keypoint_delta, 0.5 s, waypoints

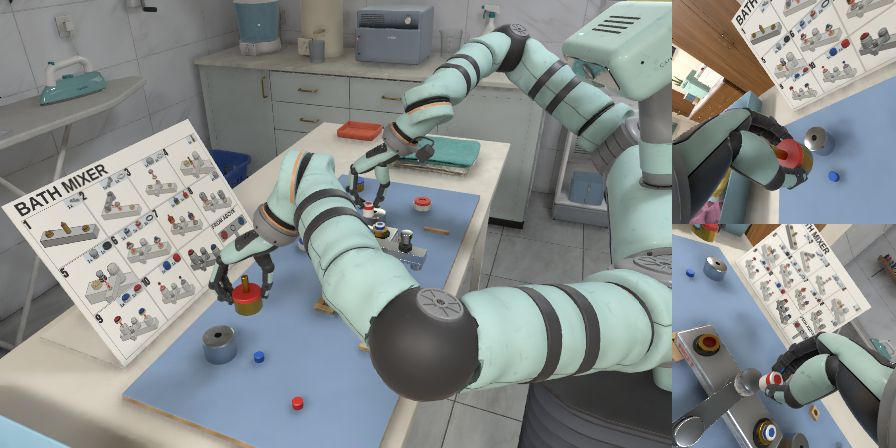R 49 425 821, 1 100 0, -99 1 15, 13, tips 13 26 104, 20 52 105, 6 52 105. L -141 444 581, 0 100 0, 100 0 8, 34, tips 13 -16 105, 21 -62 105, 5 -63 105. Base. Camera 587, -1 50 87, 100 3 0

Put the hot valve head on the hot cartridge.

R466512429485501507511500495t501511497i499495498m500494498 L500500500485499499515499501t501484497i499507499m500509497 B500500500
